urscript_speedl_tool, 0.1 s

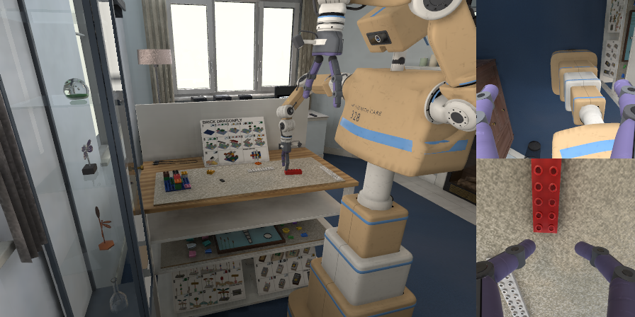R 259 578 1403, 0 100 0, 8 0 -100, 44, tips 0 -31 146, 0 29 147. L 203 95 681, -4 100 -1, -24 0 97, 126, tips 0 75 146, 0 -74 147. Base. Camera 641, 0 35 94, 100 1 0

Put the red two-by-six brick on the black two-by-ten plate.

speedl(in_tool([-0.002, 0.005, -0.002, 0.00, 0.00, 0.00]), a=5) # right
rq_move(167) # right
set_thumb([0.000, 0.000, 0.000]) # right
set_index([0.000, 0.000, 0.000]) # right
speedl(in_tool([0.004, -0.007, 0.003, 0.00, 0.00, 0.00]), a=5) # left
rq_move(0) # left
set_thumb([0.000, 0.000, 0.000]) # left
set_index([0.000, 0.000, 0.000]) # left
set_base([-0.163, -0.002, 0.00])
